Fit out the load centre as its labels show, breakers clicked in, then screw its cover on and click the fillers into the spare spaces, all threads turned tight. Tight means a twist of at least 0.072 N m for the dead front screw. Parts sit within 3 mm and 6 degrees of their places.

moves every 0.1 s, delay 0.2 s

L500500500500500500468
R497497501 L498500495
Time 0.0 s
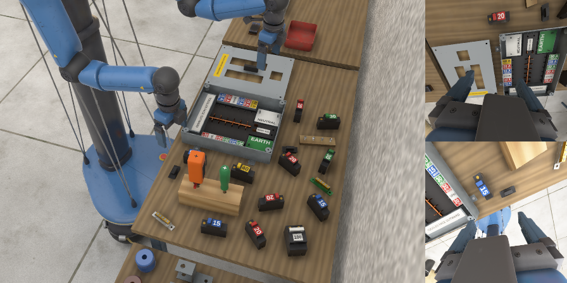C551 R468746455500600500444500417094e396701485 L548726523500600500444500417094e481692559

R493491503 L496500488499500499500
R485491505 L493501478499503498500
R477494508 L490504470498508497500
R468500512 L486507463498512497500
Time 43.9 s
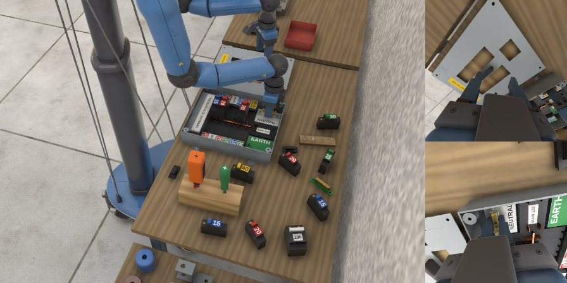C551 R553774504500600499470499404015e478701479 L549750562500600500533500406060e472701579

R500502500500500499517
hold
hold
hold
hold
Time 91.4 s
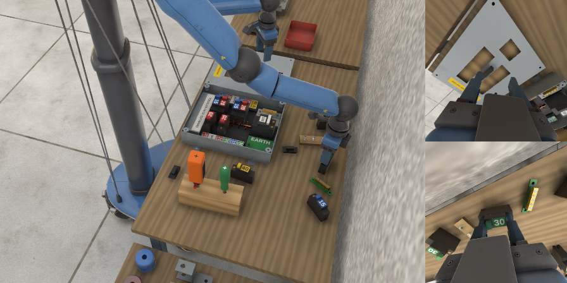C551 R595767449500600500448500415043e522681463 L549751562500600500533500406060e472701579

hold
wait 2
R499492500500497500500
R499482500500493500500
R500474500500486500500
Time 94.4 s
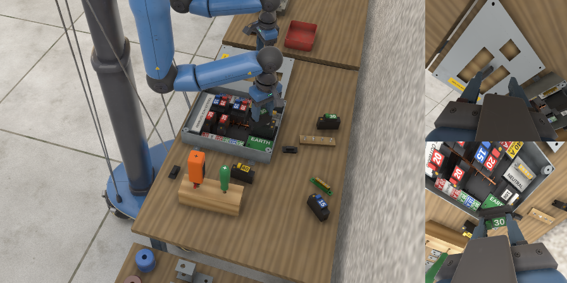C551 R537743474500600500579500561043e459702474 L549751562500600500533500406060e472701579

R467503514500471500500
R470502513500475501500
R475501511500479501500
R481500508501485500500
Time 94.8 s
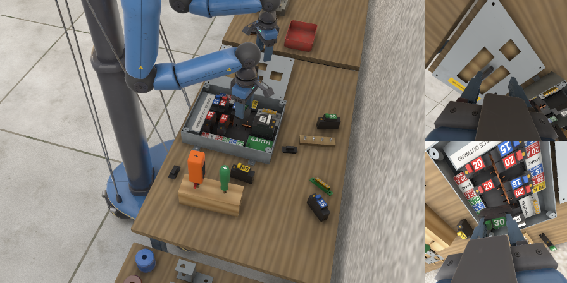C551 R523744480500600499545500589043e445700472 L549751562500600500533500406060e472701579

R488500505501491500500
R494500503500496500500
hold
hold
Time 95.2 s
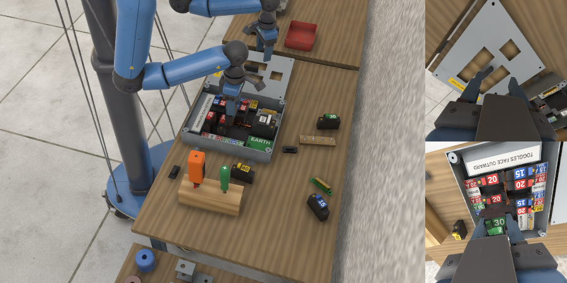C551 R517745483500600500530500595043e439699470 L549751562500600500533500406060e472701579

hold
hold
R500503500
R501508499
R501516499
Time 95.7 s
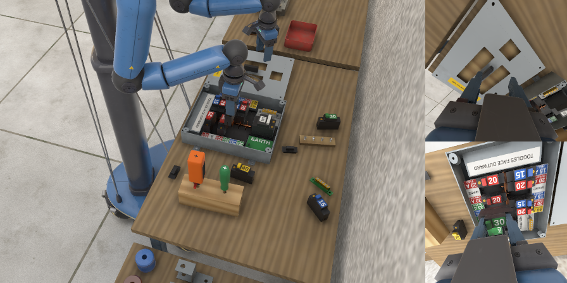C551 R517745483500600500530500595043e439698470 L549751562500600500533500406060e472701579

R500524499
R499528499
R499527500500500500500
R499521500
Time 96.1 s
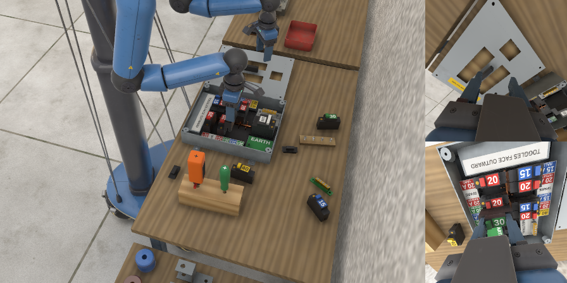C551 R517755483500600500530500595043e438698470 L549751562500600500533500406060e472701579

R499513500
R500506502
R501502503
R501502504
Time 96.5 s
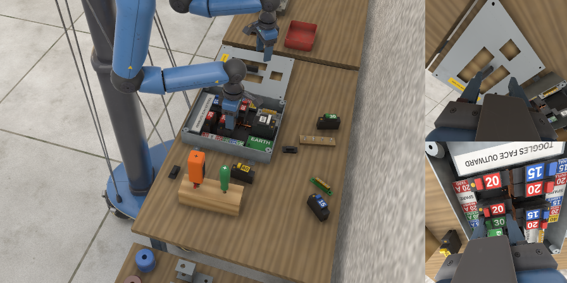C551 R517761483500600499530501595043e438698470 L549750562500600500533500406060e472701579

R501501503
R500500500
R499501497
R499503498
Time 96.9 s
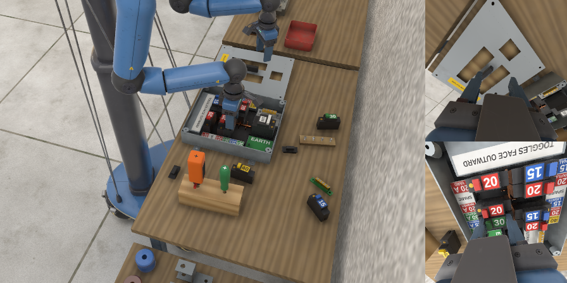C551 R517762483500600500530500595043e439698470 L549751561500600500533500406060e472701579

R499506501
R500509501
R500513500
R499513500
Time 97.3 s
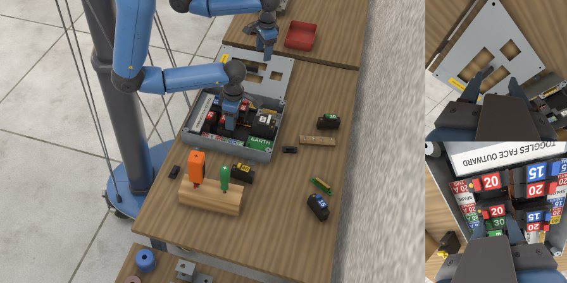C551 R517763483500600500530500595043e439698470 L549750562500600500533500406060e472701579

R499512500
R499506500
R499500500
R499498500
